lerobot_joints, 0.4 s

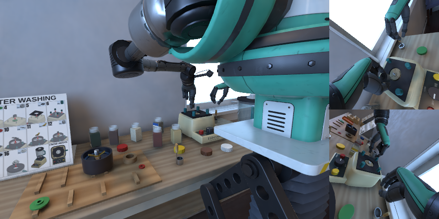R joints -60 139 14 78 -148 -45 -119, 539 -271 150, 12 24 -96, 42 87 26, 10, tips 15 35 124, 21 59 125, 4 60 125, -12 60 122, -27 62 109. L joints 77 18 -88 86 53 -56 40, 520 -87 153, 0 0 -100, -80 60 0, 12, tips 15 -29 124, 16 -67 125, 7 -45 62, -10 -42 56, -22 -42 51. Torso joints 334. Base. Camera -214 372 343, 90 -36 -24, -38 -92 -3
{"right_j1.pos": -60.3, "right_j2.pos": 139.3, "right_j3.pos": 13.6, "right_j4.pos": 77.8, "right_j5.pos": -147.9, "right_j6.pos": -45.3, "right_j7.pos": -119.2, "right_grip.pos": 10, "right_thumb_x.pos": 15.2, "right_thumb_y.pos": 34.7, "right_thumb_z.pos": 124.4, "right_index_x.pos": 20.8, "right_index_y.pos": 59.0, "right_index_z.pos": 125.3, "right_middle_x.pos": 3.8, "right_middle_y.pos": 59.6, "right_middle_z.pos": 125.3, "right_ring_x.pos": -12.3, "right_ring_y.pos": 59.8, "right_ring_z.pos": 122.0, "right_little_x.pos": -27.2, "right_little_y.pos": 61.6, "right_little_z.pos": 109.2, "left_j1.pos": 77.3, "left_j2.pos": 17.8, "left_j3.pos": -87.8, "left_j4.pos": 86.5, "left_j5.pos": 52.8, "left_j6.pos": -56.2, "left_j7.pos": 39.8, "left_grip.pos": 13, "left_thumb_x.pos": 15.3, "left_thumb_y.pos": -28.8, "left_thumb_z.pos": 124.4, "left_index_x.pos": 15.8, "left_index_y.pos": -67.0, "left_index_z.pos": 125.0, "left_middle_x.pos": 6.7, "left_middle_y.pos": -45.3, "left_middle_z.pos": 62.5, "left_ring_x.pos": -9.7, "left_ring_y.pos": -42.5, "left_ring_z.pos": 56.0, "left_little_x.pos": -21.7, "left_little_y.pos": -41.8, "left_little_z.pos": 51.3, "t1.pos": 334.4, "forward.pos": 0.0, "left.pos": 0.0, "turn_left.pos": 0.0}

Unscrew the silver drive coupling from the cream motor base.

{"right_j1.pos": -60.4, "right_j2.pos": 139.4, "right_j3.pos": 13.6, "right_j4.pos": 77.7, "right_j5.pos": -147.9, "right_j6.pos": -45.3, "right_j7.pos": -119.2, "right_grip.pos": 10, "right_thumb_x.pos": 15.1, "right_thumb_y.pos": 34.7, "right_thumb_z.pos": 124.5, "right_index_x.pos": 20.8, "right_index_y.pos": 59.1, "right_index_z.pos": 125.0, "right_middle_x.pos": 3.8, "right_middle_y.pos": 59.4, "right_middle_z.pos": 125.0, "right_ring_x.pos": -12.4, "right_ring_y.pos": 59.8, "right_ring_z.pos": 122.1, "right_little_x.pos": -27.3, "right_little_y.pos": 61.5, "right_little_z.pos": 109.2, "left_j1.pos": 76.9, "left_j2.pos": 20.2, "left_j3.pos": -86.4, "left_j4.pos": 82.9, "left_j5.pos": 69.0, "left_j6.pos": -49.8, "left_j7.pos": 10.9, "left_grip.pos": 0, "left_thumb_x.pos": 16.2, "left_thumb_y.pos": -40.5, "left_thumb_z.pos": 121.5, "left_index_x.pos": 17.1, "left_index_y.pos": -56.2, "left_index_z.pos": 122.2, "left_middle_x.pos": 6.7, "left_middle_y.pos": -44.5, "left_middle_z.pos": 63.1, "left_ring_x.pos": -9.8, "left_ring_y.pos": -42.6, "left_ring_z.pos": 55.7, "left_little_x.pos": -21.1, "left_little_y.pos": -40.9, "left_little_z.pos": 52.1, "t1.pos": 334.5, "forward.pos": 0.0, "left.pos": 0.0, "turn_left.pos": 0.0}
